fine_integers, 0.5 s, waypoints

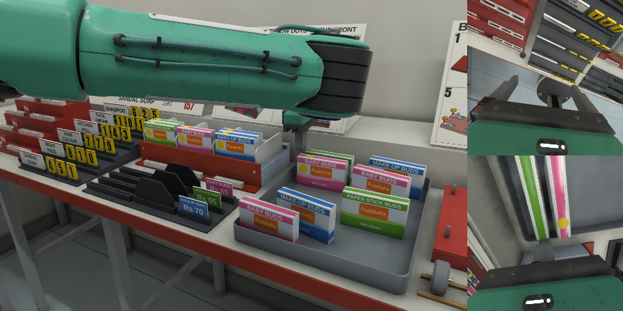R 637 -503 887, 0 0 -100, -97 23 0, 0. L 557 248 1102, 0 0 -100, 0 -100 0, 110. Base. Camera -194 -627 1226, 87 32 -38, 33 -94 -5
63740,-50345,88699,-19454,24608,-8,0,55722,24822,110188,-31407,-3,30,11000,0,0,0

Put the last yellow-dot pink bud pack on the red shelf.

62952,-53753,88697,-19439,24607,-20,0,55739,24829,110176,-31412,-3,35,11000,2,14,1
